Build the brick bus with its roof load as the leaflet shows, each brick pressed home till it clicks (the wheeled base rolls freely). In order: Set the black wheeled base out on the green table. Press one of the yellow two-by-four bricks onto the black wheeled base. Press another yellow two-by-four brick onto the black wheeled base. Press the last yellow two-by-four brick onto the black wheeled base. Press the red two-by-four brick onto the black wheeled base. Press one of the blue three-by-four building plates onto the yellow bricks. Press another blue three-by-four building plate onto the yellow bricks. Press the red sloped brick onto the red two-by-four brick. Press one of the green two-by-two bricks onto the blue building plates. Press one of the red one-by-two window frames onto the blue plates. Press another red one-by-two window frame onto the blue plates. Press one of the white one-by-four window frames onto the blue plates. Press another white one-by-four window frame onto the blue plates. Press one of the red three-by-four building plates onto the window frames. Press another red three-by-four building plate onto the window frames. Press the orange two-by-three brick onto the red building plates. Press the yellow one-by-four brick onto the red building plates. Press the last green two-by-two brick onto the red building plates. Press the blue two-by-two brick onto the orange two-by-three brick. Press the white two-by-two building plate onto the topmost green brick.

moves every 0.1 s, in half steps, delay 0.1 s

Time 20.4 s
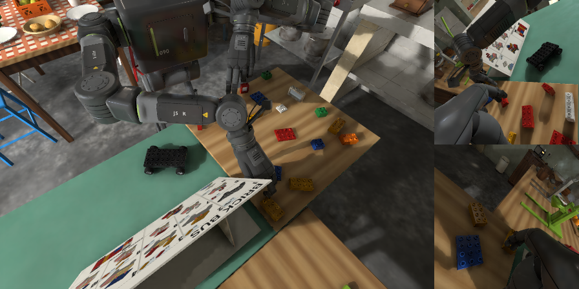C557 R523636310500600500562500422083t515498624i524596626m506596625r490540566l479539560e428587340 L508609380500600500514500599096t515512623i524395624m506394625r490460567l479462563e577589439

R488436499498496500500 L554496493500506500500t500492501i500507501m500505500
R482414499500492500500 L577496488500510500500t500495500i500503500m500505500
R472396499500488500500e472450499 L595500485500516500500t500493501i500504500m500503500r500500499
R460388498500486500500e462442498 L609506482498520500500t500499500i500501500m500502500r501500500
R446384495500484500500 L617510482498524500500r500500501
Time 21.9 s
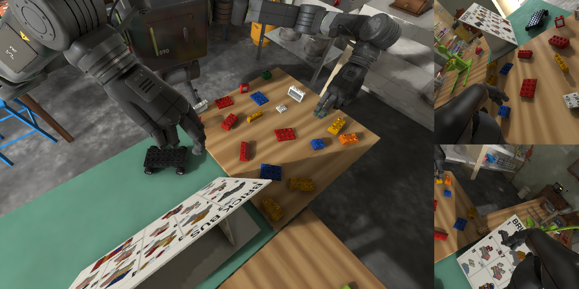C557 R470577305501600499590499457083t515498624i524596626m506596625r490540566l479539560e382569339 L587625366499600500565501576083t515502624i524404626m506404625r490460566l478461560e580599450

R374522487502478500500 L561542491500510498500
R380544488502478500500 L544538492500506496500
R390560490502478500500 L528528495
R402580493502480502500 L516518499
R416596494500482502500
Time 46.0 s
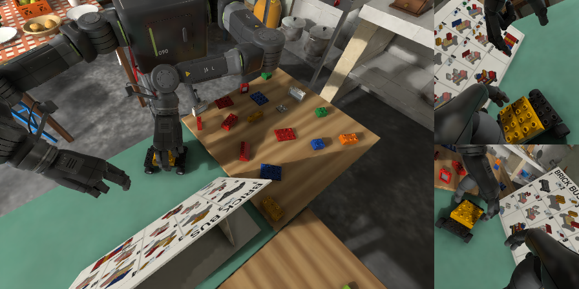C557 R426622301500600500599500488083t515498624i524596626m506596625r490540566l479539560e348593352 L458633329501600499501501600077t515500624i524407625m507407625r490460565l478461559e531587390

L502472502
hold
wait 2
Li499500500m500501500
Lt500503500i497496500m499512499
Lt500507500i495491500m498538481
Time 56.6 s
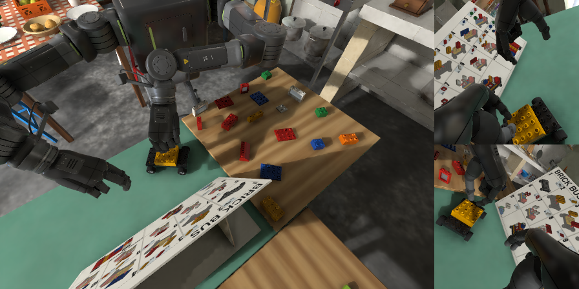C557 R426622301500600500599500488083t515498624i524596626m506596625r490540566l479539560e348593352 L458625330500600499502501600003t515466624i516441625m507456567r490459560l479460554e530584390

Lm500500503
Lm500500502r500500502l500500502
Lm500500502r500500502
Lr500500502l500500502
L500496504m500500502r500500502
L500482502m499500502r500500502l500500502
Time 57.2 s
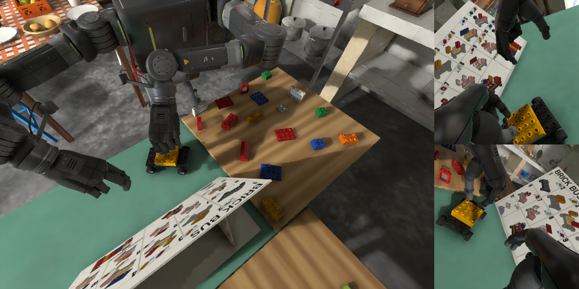C557 R426622301500600500599500488083t515498624i524596626m506596625r490540566l479539560e348593352 L458626330500600500502500600007t515469624i515437625m507456572r490460565l478461558e530584390

L500460502
L500450502m500500502
L502452504
L502468504m500500501
hold
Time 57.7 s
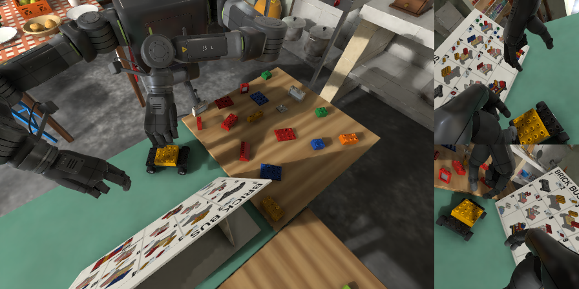C557 R426622301500600500599500488083t515498624i524596626m506596625r490540566l479539560e348593352 L458616330500600499502501600007t515469624i515437625m506457574r490460566l478461560e530580390

hold
hold
B500498502
B501489513
B503476531
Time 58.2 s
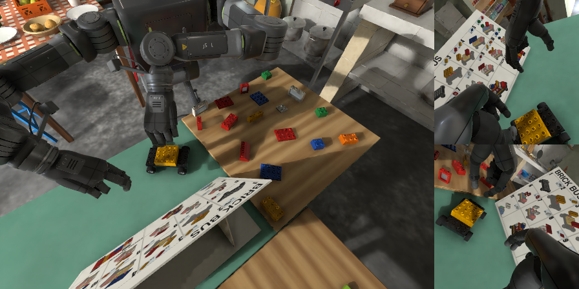C557 R427622300500600500599500489083t515498624i524596626m506596625r490540566l479539560e348593352 L458616330500600499501501600007t515469624i515437625m506457574r490460566l478461560e529580390

B505465546
R494502496 B506460551
B505463547
B504472535
B502486518
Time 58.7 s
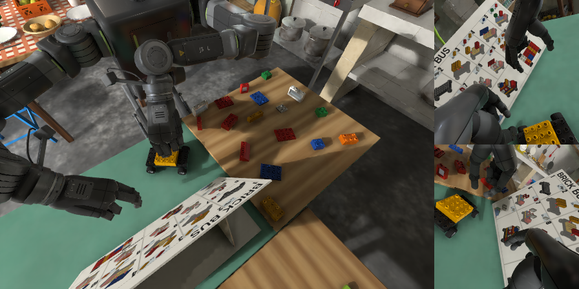C557 R436623287501600500600499506083t515498624i524596626m506596625r490540566l479539560e351593324 L462617321501600500484500599007t515469624i515437625m506457574r490460566l478461560e523580394

hold
hold
hold
hold
hold
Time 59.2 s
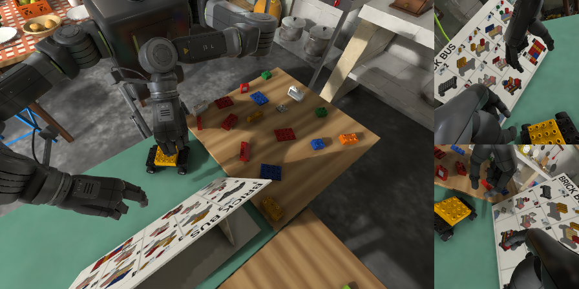C557 R438622288500600499600500507083t515498624i524596626m506596625r490540566l479539560e352593323 L464616323500600499483501599007t515469624i515437625m506457574r490460566l478461560e523580394

hold
hold
hold
hold
hold
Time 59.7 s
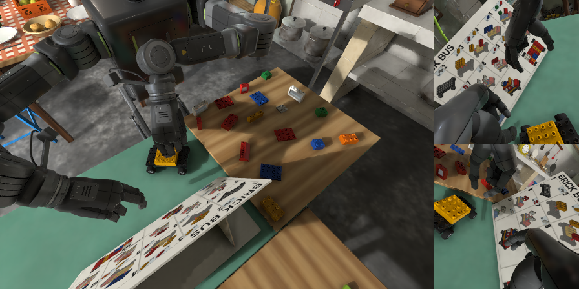C557 R438622287500600500600500507083t515498624i524596626m506596625r490540566l479539560e351593323 L464616322500600500483501599007t515469624i515437625m506457574r490460566l478461560e523580394

R517498517 L509496520500502500500
R538498534 L522492541500506500500
R561498555500502500500 L539490564500514500500
R577500566500504500500 L546490578500520500500
R588500575500506500500 L553494591500528500500
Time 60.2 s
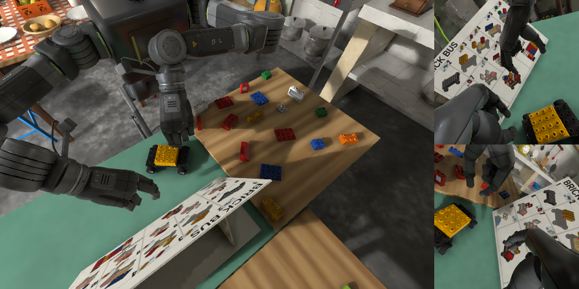C557 R449622296500600500600500506083t515498624i524596626m506596625r490540566l479539560e356593321 L470615333501600499492501600007t515469624i515437625m506457574r490460566l478461560e533581402

R596500581500508500500e557496477 L557498601502536500500e583516590
R602500583500514500500e567492477 L561502607502540500500e585520605
R602500581498518500500e579492478 L559504605502538500500e572522608
R604502580500520500500e591496479 L555510597502534500500
R606502574500524498500e603492483 L550512587502530500500
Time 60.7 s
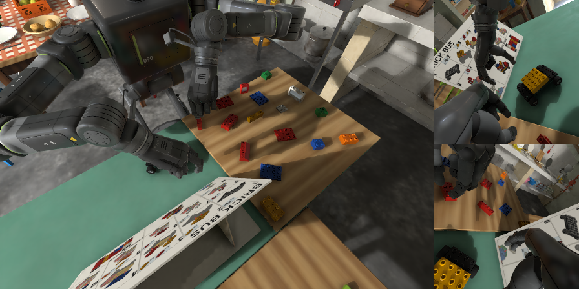C557 R472623315500600499600500495083t515498624i524596626m506596625r490540566l479539560e370592316 L484616357501600499521501598007t515469624i515437625m506457574r490460566l478461560e550585423

R611504566500530498500 L540518574502522502500
R615502556500534498500 L533518558502516502500
R614504536500538500500 L524520543
R610506512500540500500 L515516529500504500500
R601508477500540498500 L505510514
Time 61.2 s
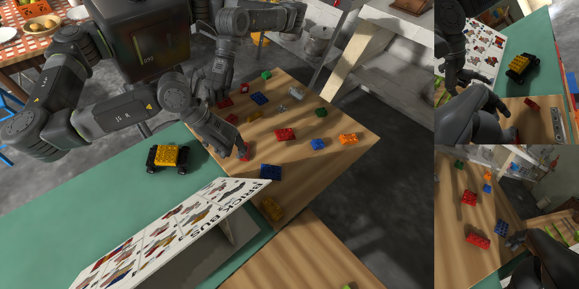C557 R505625328499600500593501463083t515498624i524596626m506596625r490540566l479539560e407590316 L493621373500600500535500594007t515469624i515437625m506457574r490460566l478461560e559592446

R593512449500542498500e593494529
R582516420498546500500e584494532
R573516402498548500500e580496536
R557520397500546500500e574504538
R547518398500540498500e570504540
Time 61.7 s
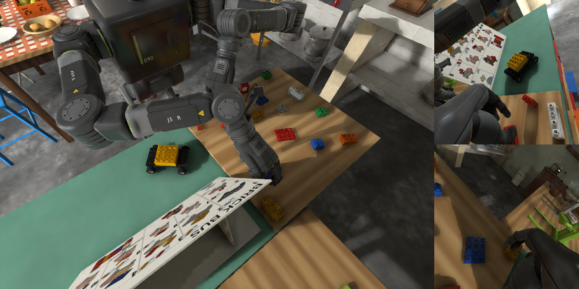C557 R526629308499600501572501430083t515498624i524596626m506596625r490540566l479539560e430589324 L494622373500600500536500593007t515469624i515437625m506457574r490460566l478461560e559592447

R535520414498528498500e560506537
R526522429498518498500
R515522449
R506520466
R499514482
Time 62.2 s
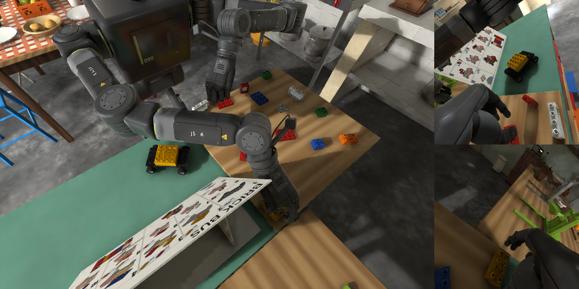C557 R533635292500600500561501421083t515498624i524596626m506596625r490540566l479539560e441591332 L494622373500600500536500593007t515469624i515437625m506457574r490460566l478461560e559592447

hold
hold
hold
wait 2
R494496498 L496498500
hold
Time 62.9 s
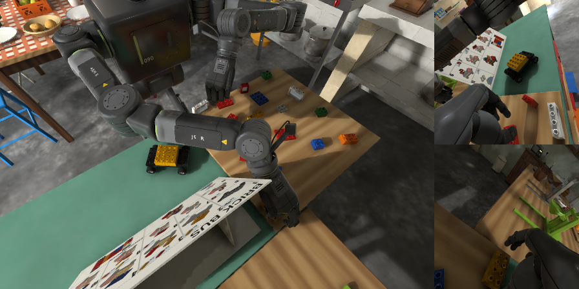C557 R533636291500600500561500421083t515498624i524596626m506596625r490540566l479539560e442591332 L494622373500600500536500593007t515469624i515437625m506457574r490460566l478461560e559592447

hold
L496498500
hold
hold
R500514500
R502528500500502500500
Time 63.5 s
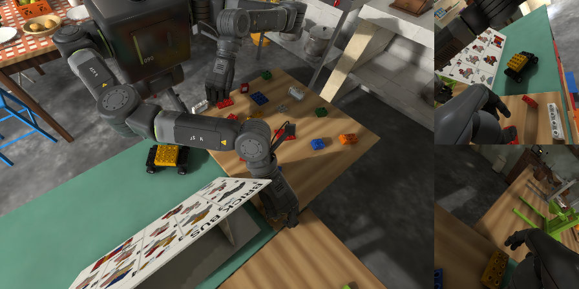C557 R533636291500600500561500421083t515498624i524596626m506596625r490540566l479539560e441591332 L493622373500600500536500593007t515469624i515437625m506457574r490460566l478461560e559592446

R500536502
R498528502
R498516502
hold
hold
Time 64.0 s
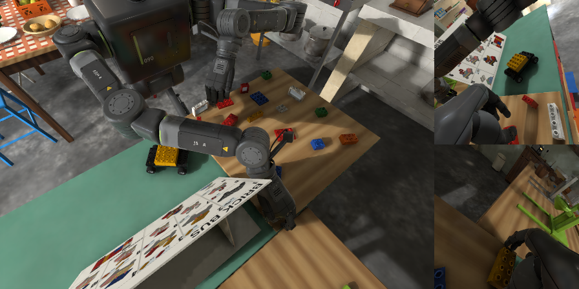C557 R534643291500600500560500420083t515498624i524596626m506596625r490540566l479539560e442595333 L493622373500600500536500593007t515469624i515437625m506457574r490460566l478461560e559592446

hold
R496498500
Rt500503500i500498500m500497500
Rt500508500i500492500m500492500
Rt500512500i500489500m500488500
Rt500512500i500489500m500488500
Rt500511500i500489500m500488500
R496500500t500505500i500498500m500497500 Ll501500500
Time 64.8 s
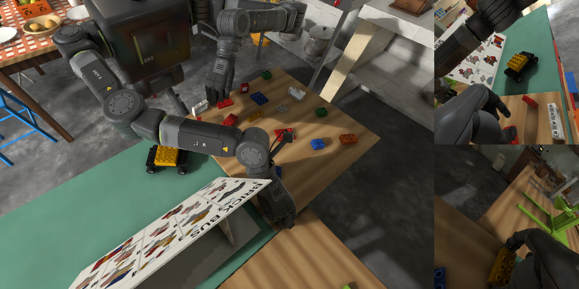C557 R534643291500600500560500420060t515509624i524585626m506584625r490540566l479539560e442595333 L493622373500600500536500593007t515469624i516437625m506456574r490460566l478461560e559592446

Rt501521497i499490499m500490498r500501498l500501498
R496502502t503536492i499483498m500483496r500500497l501500497
R498498502t503540489i499479497m500479495r500500497l501500497
R498494502t503539488i499478496m500478494r500500497l501501497
R496484504t503540488i498478496m499478494r500500497l501501498
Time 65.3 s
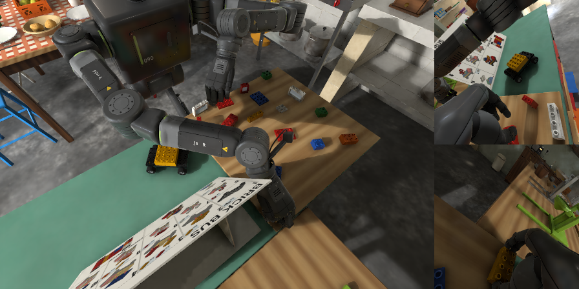C557 R534643291500600500560500420051t516515624i524581625m506581625r490540563l479539557e442595333 L493622373500600500536500593007t515469624i516438625m506456575r490460566l479461560e559592446

R494472506t503538488i498479496r500500497l500500498
R489464521t503535490i498481497m499480495r500500497l500500498
R480468543500504500500t502532492i499483497m500483496l500500498
R468472568500508500500t502529494i499485498m500485497r500501497l500501498e461484472
R455476588500512500500t502527495i499487498m500486497l500501498e458482470
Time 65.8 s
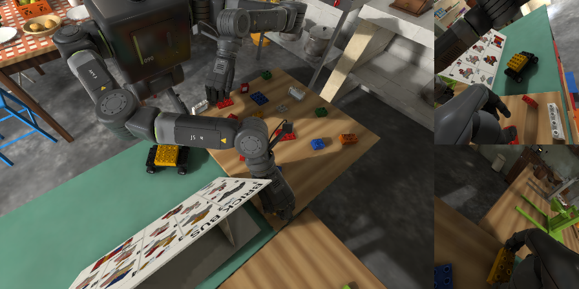C557 R531636297500600500559500419053t515513624i524581625m506581625r490540559l479540554e436592329 L493622373500600500536500593007t515469624i515438625m506456574r490460566l479461560e559592446

R445478601500518500500t502526495m499486497e461484474
R435480603500522502500m499487497r499501499l500501498e467490480
R423478598502522502500t502530494i499486498m499485497e469490482 L498498500
R411478588502524502500t502537492i499483498m500482496r499501499e467490482
R398478573502526500500t503542489i498480497m500480495r500501499e459490480
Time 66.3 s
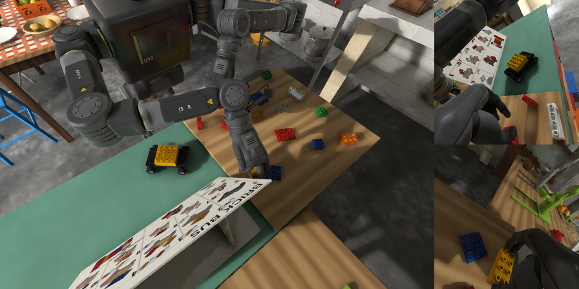C557 R516631322501600499544499410056t516510624i524582625m506582626r490542557l478541551e426589323 L493622373500600500536500593007t515469624i515438625m506456574r490460566l479461560e559592446

R389476556502526500500t503545487i498478496m500478494e453486480
R382474538502526502500r500501499e443458479
R377476524502526502500e431424482
R375478514502528502500e424406490
R372480505502526502500t503544488i498479497m499478494e412404497
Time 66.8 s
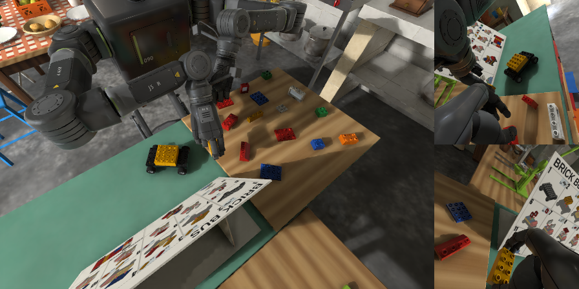C557 R487626333502600499523499403057t515510625i524582625m507582626r490543556l478542551e410575318 L493622373500600500536500593007t515469624i515438625m506456574r490460566l479461560e559592446

R372486497502524504500t503542489m499479494e406418503 Le500500500
R372490491502524502500t503540490i499480497m499480495e398446503
R376500490502522502500t502539491i499481497m499481495e396482499
R388508488502518502500t502538491i499482497e402504499
R408522489502512502500
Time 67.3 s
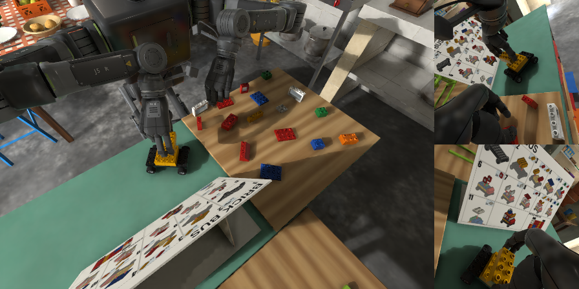C557 R455624332501600499502499400057t515510625i524582625m506582626r490543556l478542551e384565318 L493622373500600500536500593007t515469624i515438625m506456574r490460566l479461560e559592446

R434536491500508502500t502537492
R460542494
R482540499
R494528502
hold
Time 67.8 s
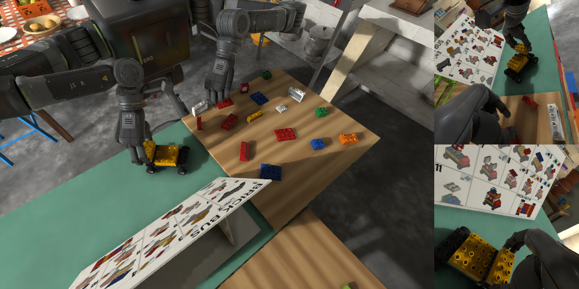C557 R442633330501600500498500400057t515510625i524582625m506582626r490543556l478542551e376570317 L493622373500600500536500593007t515469624i515438625m506456574r490460566l479461560e559592446

R500500502
Rt502539491m500481495
hold
hold
hold
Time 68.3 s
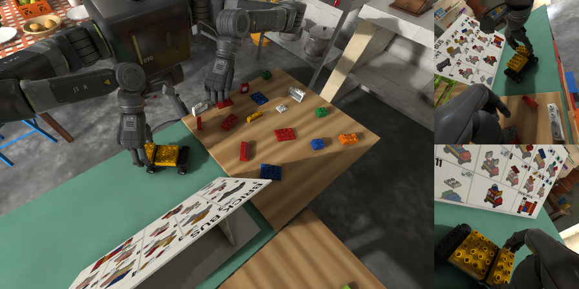C557 R442634330500600500497500400057t515510625i524582625m506582626r490543556l478542551e376571317 L493622373500600500536500593007t515469624i515438625m506456574r490460566l479461560e559592446

R502498502
R502498504
hold
R500498502
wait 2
R504498500500502502500
R510500501500504502500
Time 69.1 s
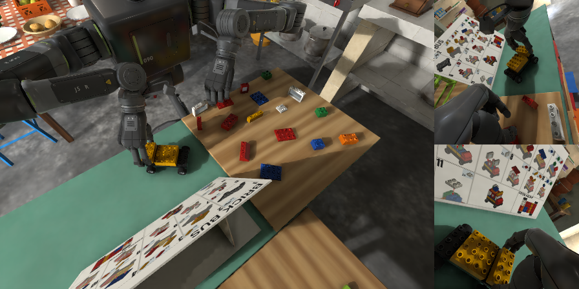C557 R443634331500600500497500400057t515510625i524582625m506582626r490543556l478542551e378571317 L493622373500600500536500593007t515469624i515438625m506456574r490460566l479461560e559592446

R508502500
R502502502
R498502502
R498502502
R500502502
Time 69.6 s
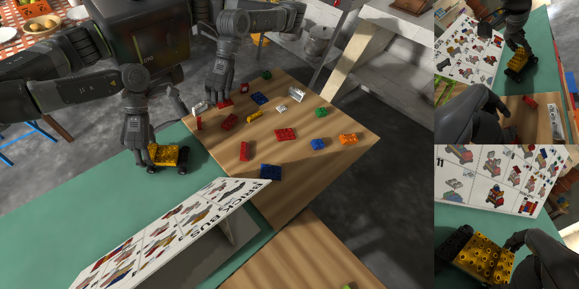C557 R444635330499600500496500400057t515510625i524582625m506582626r490543556l478542551e379571317 L493622373500600500536500593007t515469624i515438625m506456574r490460566l479461560e559592446

R500502502
R500506502
R500508502
R498512502
R498518502
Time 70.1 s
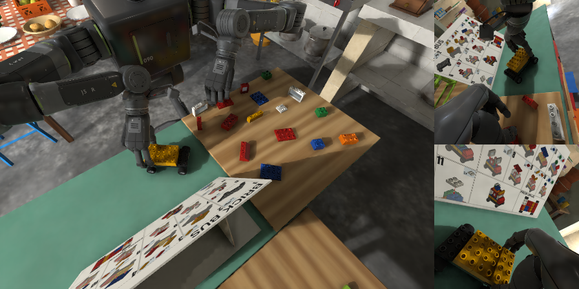C557 R444637330500600499496499400057t515510625i524582625m506582625r490543556l478542551e380572316 L493622373500600500536500593007t515469624i515438625m506456574r490460566l479461560e559592446

R498524502504500502500
R496530502t503540490i498480497m499480495
Rt503541490i498479497m499479495
Rt503543489i498479497m499479495
R498504502500500500500t504544488i498478497m500478495
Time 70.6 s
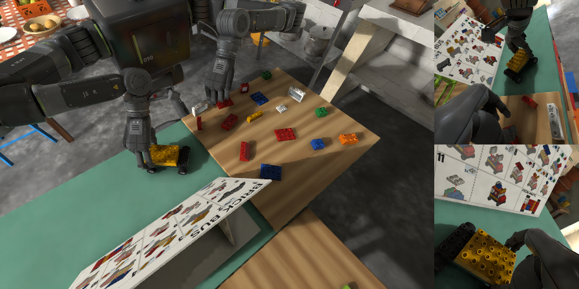C557 R444639330499600500495500400057t515510624i524582625m506582625r490543556l478542551e380574316 L493622373500600500536500593007t515469624i515438625m506456574r490460566l479461560e559592446

R498490502e504488504
R498490502
Rt503544488m499477494
R498494504t503543489m499478494
Rt503542489i499479496
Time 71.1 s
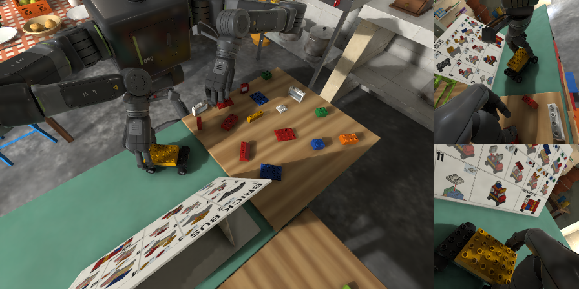C557 R444638330499600500495500400057t515510624i523582625m506582625r490543556l478542551e380572316 L493622373500600500536500593007t515469624i515438625m506456574r490460566l479461560e559592446

Rt503541490m500479495
Rt503540491i499480497
Rt503539491m500480495
Ri498481497m499480495
Rt503538491
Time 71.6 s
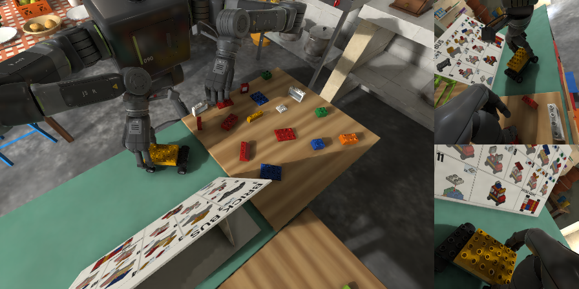C557 R444638330499600500495500400057t515510624i524582625m507582625r490543556l478542551e380572316 L493622373500600500536500593007t515469624i515438625m506456574r490460566l479461560e559592446

Li500499500
Lt500504502i500493502m500500504
Lt500517503i499479503m499496521
Lt500532501i505467501m498474543
Lt500536498i508468498m499449545
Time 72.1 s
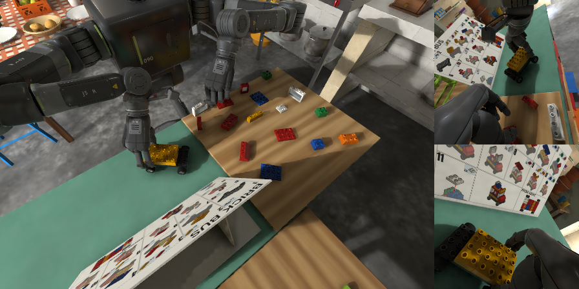C557 R444638330499600500496500400057t515509624i524582625m506582625r490543556l478542551e380572316 L493622373500600500536500593024t515479627i515424628m506456587r490460566l479461560e559592446

Lt500528496i507477496m499447529
Li505488497m502461509
Lm502481500
hold
R500498502498500500500t502529495i499486498m500485497 L502498500t500498501i500503501m501502500
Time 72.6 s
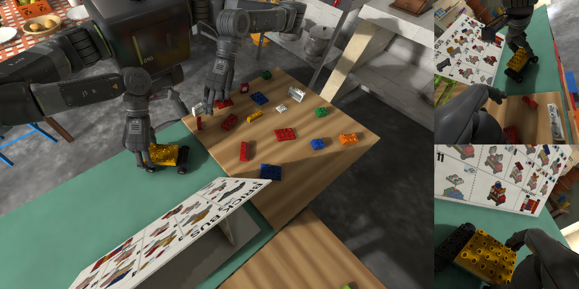C557 R444638330499600500496500400057t515509624i524582625m506582625r490543556l478542551e380572316 L493622373500600500536500593096t515512623i524395625m506397626r490460566l479461560e559592446

Rt501510500i500495500m500495500 L514504497500504500500t500492501i500505501m500504500
Rt500499500i500501500m500501500 L530510492500510500500t500490501m500504500
Rt500499500i500501500m500501500 L543526486500518500500t500493501i500504500m500504500
Rt500499500i500502500m500502500 L547538484500524500500i500504500m500504500
Rt500499500i500502500m500502500 L539546488500524498500i500504500m500504500
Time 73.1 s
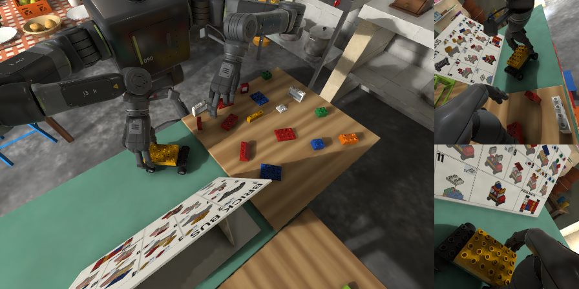C557 R444638330499600499496499400062t515507624i524583625m506583626r490543556l478542551e381572316 L500626370500600500544500590088t515503624i524401625m506400626r490460566l479461560e560596451

R498494500t500495500i500506500m500506500r500499501l500499501 L528544491500522498500m500503500
R498476500t500492500i500510500m500510500r500499502l501497503 L516536495500514500500t500500499
R498456500500498500500t500494500i500508500m500508500r500500505l500499504 L508526498500508500500t500497501i500503501m500503500r500500499l500500499
R500444496500492500500t500498500i500503500m500503500r500499504l500499504 L502514502t501500500i500500499m500501500r499500500l500500499
R501444490500482500500r500499507l500500506 Lt500496500i500502500m500502500r500500499
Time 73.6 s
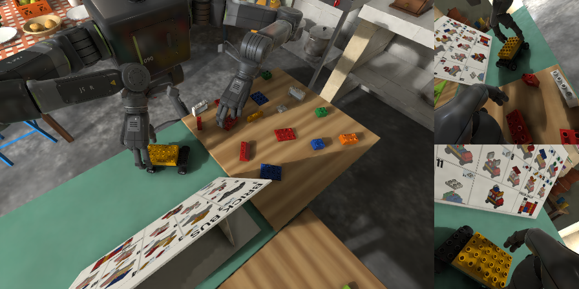C557 R444632330499600499497499400079t515499625i524593626m506593626r490542559l478540554e378569317 L506635368500600501556499583081t515501625i524405626m506405626r490460566l479461559e560601453

R499450476500464500500 Lt500490501i500504501m500504500r500500498l500500498
R498458458500446500500t500501500r500499505l501500504 Lt500501499i500499500m500499500r500500501l500500501
R495468446500434498500r500500502e390528528 L498498500r500500501l500500501
R491476441502426498500e388536536 Lt500507499
R483482441500420498500e394544543
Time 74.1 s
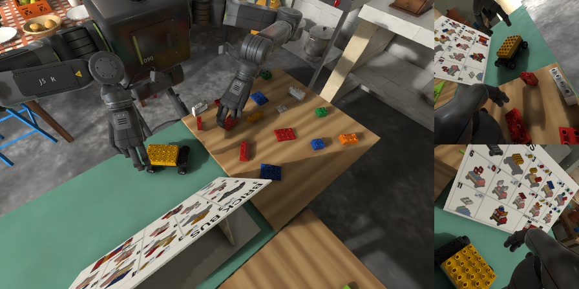C557 R444622321499600500538500408077t515501625i524593626m506592626r490540566l479539560e355573323 L506636368500600500556500583080t515500625i524405625m506405626r490460566l479461559e560601453

R475488445500420498500e410546543 Li500499500
R464494452500426498500
R458498458500434498500
R458502466498444498500
R459504474498454498500
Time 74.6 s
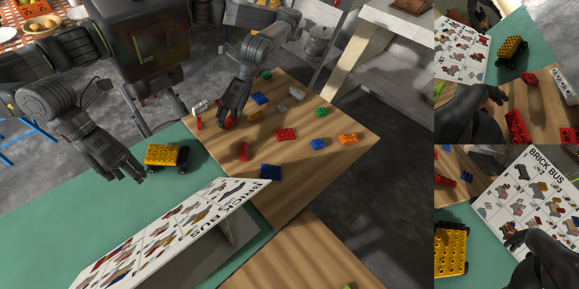C557 R437620309500600501584501445077t515501625i524593626m506592626r490541566l479539560e339581332 L505636368500600500556499583084t515503625i524404625m506404626r490460566l479461560e560601453

R465506482500470500500
R473508487500484500500
R484506493
hold
hold
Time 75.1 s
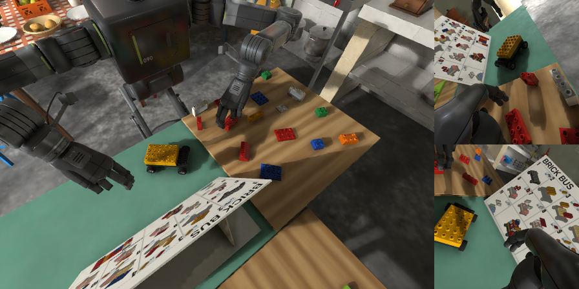C557 R429622303501600500594499467077t515501625i524593626m506592626r490541566l479539560e333585336 L505636368500600501556499583084t515503625i524404625m506404626r490460566l479461560e560601453

R502498504
hold
hold
hold
L502498504
hold
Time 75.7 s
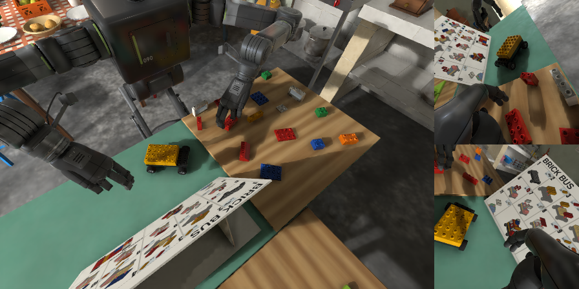C557 R429622303501600501594500467077t515501625i524593626m506592626r490541566l479539560e333585336 L505636368500600500556499583084t515503625i524404625m506404626r490460566l479461560e560601453

hold
hold
L504512502
L506528502498500500500
L504534502
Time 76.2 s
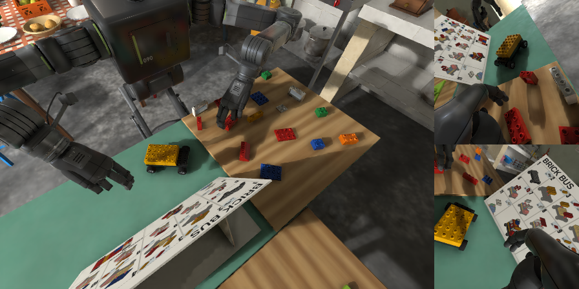C557 R429622303501600501594500467077t515501625i524593626m506592626r490541566l479539560e333585336 L506637368500600500556499583084t515503625i524404625m506404626r490460566l479461560e560601453

L502528502
L500516502
hold
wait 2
L502500502t500495500i500506500m500505500
L502500502500500502500t500490500i500511500m500511500
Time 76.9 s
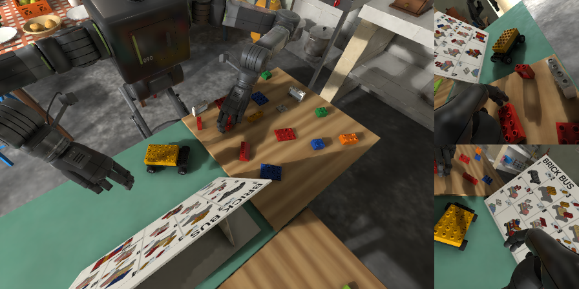C557 R429622303501600500594500467077t515501625i524593626m506592626r490541566l479539560e334585336 L506643368500600500556500583083t515503625i524404625m506404626r490460566l479461560e559604454

Lt500489500i500512500m500512500
Lt500490500i500512500m500512500
Lt500490500i500510500m500510500
Lt500501500i499500500m500500499
Lt501485499i499505499m500505498r500500499l500500499
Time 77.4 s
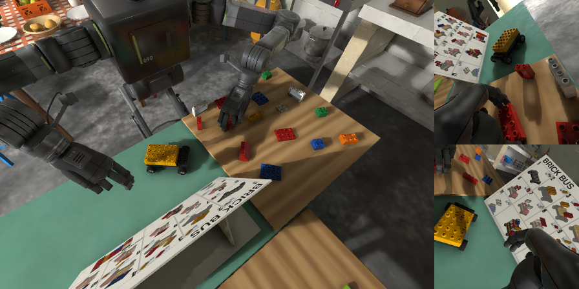C557 R429622303501600501594500467077t515501625i524593626m506592626r490541566l479539560e334585336 L506643368500600500556500583059t515492625i524419626m506418626r490460566l479461560e559605455

L500496502t502470495i499512498m500513496r500500497l501500497
L500492502t503459491i499520497m499519495e502490498
L498482502t502461491r500500497
L498470502t502459490i498523496m499522494r500500497l501500498
L489458489500496500500l500500498
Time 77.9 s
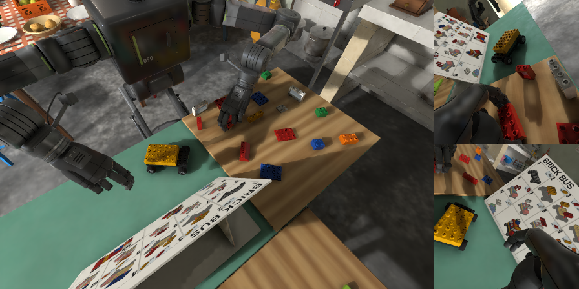C557 R429622303501600501594500467077t515501625i524593626m506592626r490541566l479539560e334585336 L506641368500600500556500583057t515490625i524418625m506418625r490460563l479461557e560602454

L471458472500490500500r500500497l500500498
L453464449500480500500m500522495r500500497l500500498
L436472431500470500500
L424478420500464500500r500499498l500499498
L418486416500458498500
